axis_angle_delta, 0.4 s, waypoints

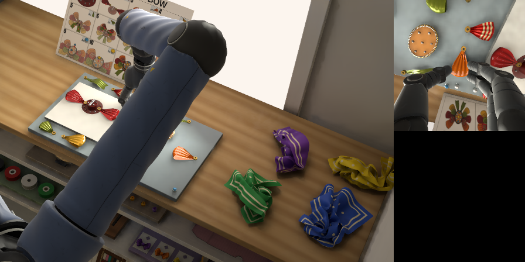R 702 228 42, 0 0 -100, -59 80 0, 33, tips 0 -28 176, 15 27 178, -15 28 178. Camera -128 -841 1416, 48 48 -73, 76 -64 8

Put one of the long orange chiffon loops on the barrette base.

position: 0.0 0.0 1.4; gripper: 1.8; thumb: 0.0 0.9 -0.3; index: 0.0 -0.7 -0.2; middle: 0.0 -0.7 -0.2
